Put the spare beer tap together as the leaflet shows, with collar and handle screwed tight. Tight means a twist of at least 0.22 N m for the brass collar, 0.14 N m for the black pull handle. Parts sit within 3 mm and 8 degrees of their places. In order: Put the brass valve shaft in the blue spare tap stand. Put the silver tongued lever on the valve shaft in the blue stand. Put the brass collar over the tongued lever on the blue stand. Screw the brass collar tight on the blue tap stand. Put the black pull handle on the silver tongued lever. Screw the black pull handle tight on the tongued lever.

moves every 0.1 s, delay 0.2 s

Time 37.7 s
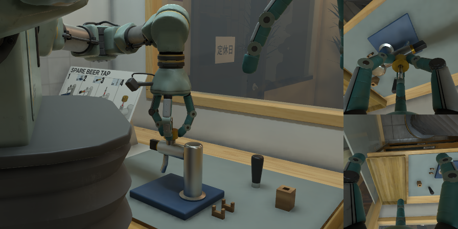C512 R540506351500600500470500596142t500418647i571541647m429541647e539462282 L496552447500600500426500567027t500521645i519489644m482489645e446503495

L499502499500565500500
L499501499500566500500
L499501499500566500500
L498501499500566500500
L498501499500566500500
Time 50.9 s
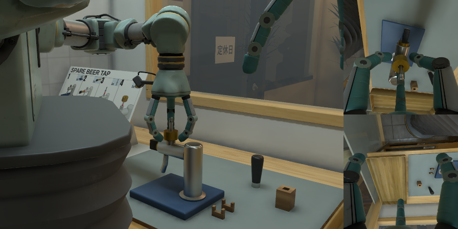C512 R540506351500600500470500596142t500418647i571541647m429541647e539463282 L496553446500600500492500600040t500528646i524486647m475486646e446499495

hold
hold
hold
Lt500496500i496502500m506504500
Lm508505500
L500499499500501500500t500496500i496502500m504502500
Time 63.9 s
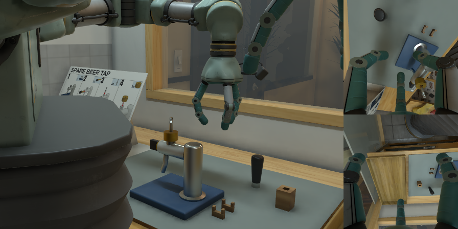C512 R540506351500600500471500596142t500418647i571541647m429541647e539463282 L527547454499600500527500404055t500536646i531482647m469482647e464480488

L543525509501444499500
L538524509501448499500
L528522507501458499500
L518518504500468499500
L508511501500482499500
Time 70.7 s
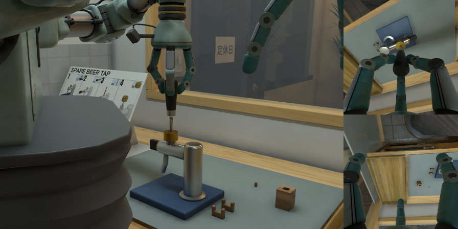C512 R540506351500600500470500596142t500418647i571541647m429541647e539463282 L496527447500600500418500557023t500520646i516490645m483491645e450489494

L499503499500554499500
L499502498500557500500
L499502498500557500500
L499502498500557500500i485512491
L499502499500557500500
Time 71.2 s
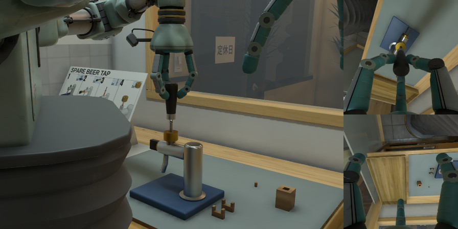C512 R540506351500600500470500596142t500418647i571541647m429541647e539463282 L496529447500600500475500597023t500520646i516490645m483491645e449487495

L499502499500554500500
L499501499500538500500
hold
L499501499500506500500
hold
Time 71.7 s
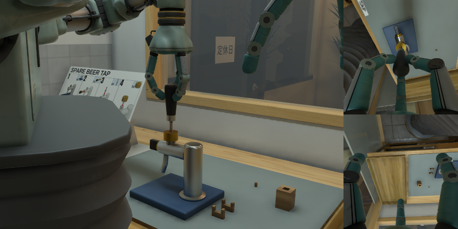C512 R540506351500600500470500596142t500418647i571541647m429541647e539463282 L496530446500600500547500588023t500520646i516490645m483491646e448484495

hold
L499501499500511500500
L499501499500524500500
L499501499500541500500
L499501499500553500500e499491499
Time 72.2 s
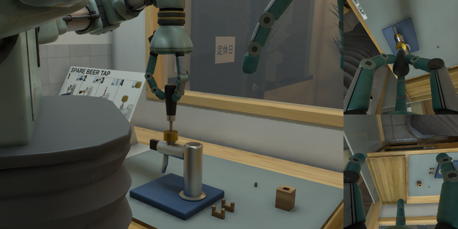C512 R540506351500600500470500596142t500418647i571541647m429541647e539463283 L496530446500600500556500583023t500520646i516490645m483491646e448484495

L500501499500562500500m517510491
L500500499500565500500
L500500499500566500500
L500500499500566500500
L499500498500566500500
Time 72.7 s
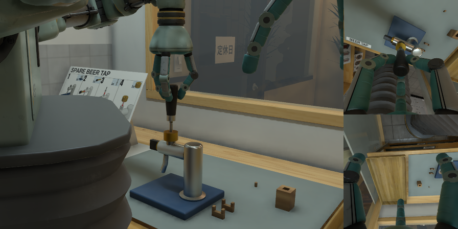C512 R540506351500600500470500596142t500418647i571541647m429541647e539463283 L496530446500600500599500514023t500520645i517490645m483491646e446481495

L499500498500566500500
L499500498500566500500
L499500498500566500500
L500500498500566500500
L500500498500567500500
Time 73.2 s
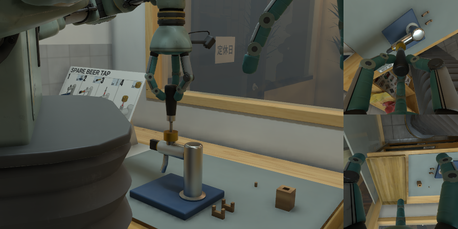C512 R540506351500600500470500596142t500418647i571541647m429541647e539463283 L496530447500600500565500424023t500520645i517490645m483491646e446477495

L500500498500567500500
L499500498500566500500e500490498
L499500498501566500500
L499500498501566500500
L499500498500566500500
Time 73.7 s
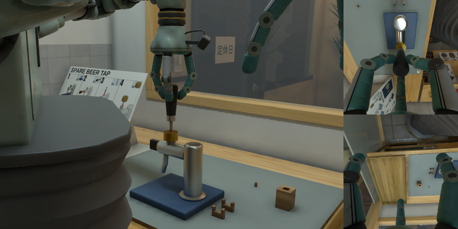C512 R540506351500600500470500596142t500418647i571541647m429541647e539463283 L497530447500600500470500404023t500520645i517490645m483491646e445474494

L499500498500565500500
L499500498500556500500
L499500498500545500500
L499500498500527500500
L499500498500513500500
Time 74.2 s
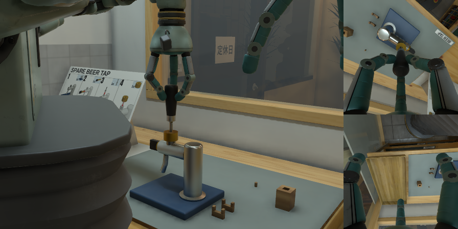C512 R540506351500600500471500596142t500418647i571541647m429541647e539463282 L497530446500600500405500468023t500520645i516490645m483491646e444471494

hold
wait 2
L498500499t500492496i492507496m509506496
L498500499500498500500t500501500i499500500m501500500
L498500499500493500500t500502500i501499500m499499500
L498500499500486500500t500503500i502499500m498499500
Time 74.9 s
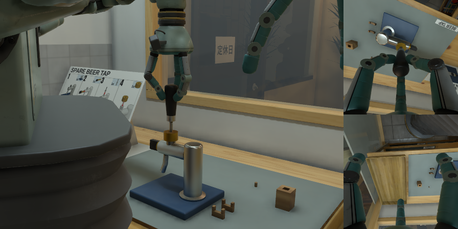C512 R540506351500600500470500596142t500418647i571541647m429541647e539463282 L497530446500600500401500485023t500520646i517490646m483491646e444471493

L499500499500473500500i502499500m498499500
L499499499500461500500
L499499499500449500500
L499499499500441500500t500501500i502499500m498499500
L499499499500437500500t500502501i502499500
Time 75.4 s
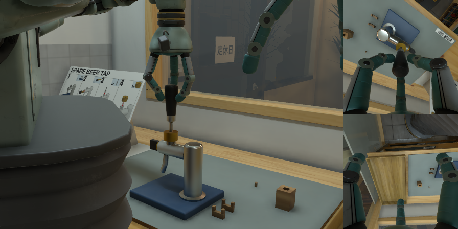C512 R540506351500600500470500596142t500418647i571541647m429541647e539463282 L496530446500600500409500458029t500523646i519489646m480489646e444472494

L499498499500436500500i502499500m498499500e503504500
L499499499500435500500t500502501
L499499499500435500500i501499500
L499499499500435500500
L499499499500436500500
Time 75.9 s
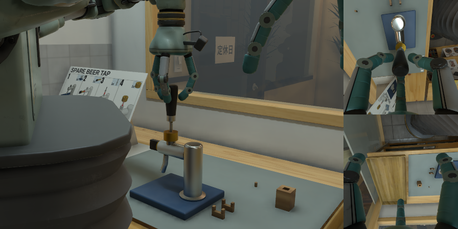C512 R540506351500600500471500596142t500418647i571541647m429541647e539463282 L496530446500600500480500402034t500525646i521487646m478488646e445474494

L500498499500436500500
L499499499500435500500
L499499499500435500500
L499499499500435500500
L499499499500436500500e504505499
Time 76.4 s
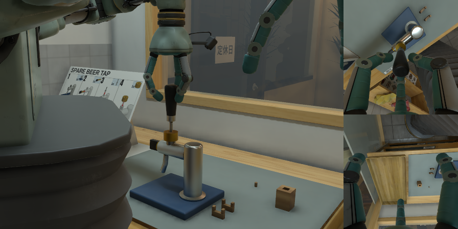C512 R540506351500600500470500596142t500418647i571541647m429541647e539463282 L496530447500600500570500429035t500526647i522487646m478488646e445478495

L499499499500436500500
L499499499500435500500
L499499498500435500500
L499499498500435501500
L499499498500436501500
